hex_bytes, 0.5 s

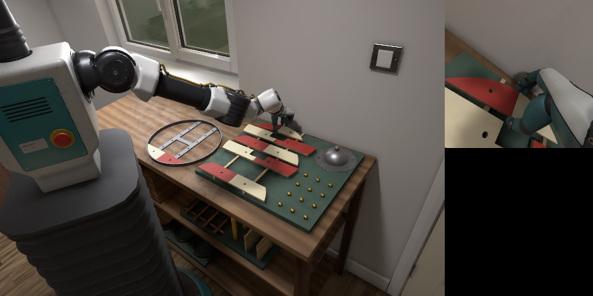R 173 769 1121, 0 100 0, 62 0 78, 50, tips 15 14 124, 24 79 125, 6 79 125, -10 40 58, -21 40 53. Base. Camera 814, -6 60 79, 99 11 0

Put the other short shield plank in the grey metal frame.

8EE7B06D87D480B80DA1B8008008008008008008008008007F78197EB7FB80B7E9800800800
